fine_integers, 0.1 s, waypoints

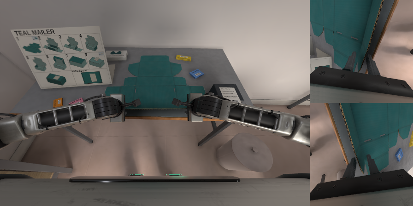R 399 -158 51, 51 2 -86, 86 0 51, 32. L 397 147 48, 51 0 -86, -86 -1 -51, 32. Base. Head 0 56. Camera 111 0 520, 56 0 -83, 0 -100 0
39865,-15786,5095,19157,19327,5480,3243,39727,14747,4791,-19273,19140,-5347,3165,0,0,0,-16,9784

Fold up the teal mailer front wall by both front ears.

39879,-15815,5055,18800,19021,5729,3021,39646,14746,4722,-18930,18838,-5617,2967,-35,-2,1,-15,9779
